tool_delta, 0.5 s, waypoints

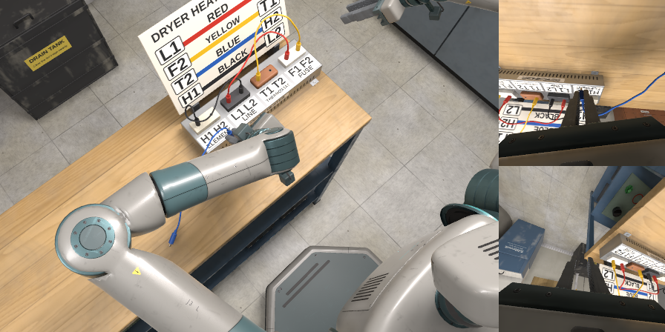R 259 874 737, -57 76 31, -49 -1 -87, 27. L -39 900 400, -34 81 47, -65 16 -74, 11. Base. Camera 1008, 0 94 34, 100 0 0

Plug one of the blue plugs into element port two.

R500500500 L468489529500482526489 B500500500
